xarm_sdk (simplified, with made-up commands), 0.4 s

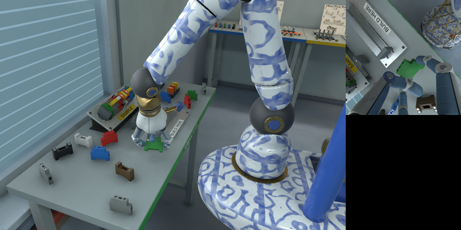R 386 -16 67, 3 -39 -92, -13 91 -39, 56, tips 0 28 103, 35 19 147, -35 18 147. Base. Camera 185 648 551, 19 -85 -49, -97 -23 4
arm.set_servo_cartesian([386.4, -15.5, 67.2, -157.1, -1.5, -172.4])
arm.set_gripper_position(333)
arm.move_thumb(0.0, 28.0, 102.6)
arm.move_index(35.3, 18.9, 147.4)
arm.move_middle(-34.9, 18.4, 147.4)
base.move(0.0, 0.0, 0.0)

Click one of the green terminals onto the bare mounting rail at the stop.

arm.set_servo_cartesian([383.2, -3.9, 70.0, -138.2, -2.1, -162.1])
arm.set_gripper_position(246)
arm.move_index(29.4, 18.0, 146.4)
arm.move_middle(-29.1, 17.7, 146.4)
base.move(0.1, 0.2, 0.0)
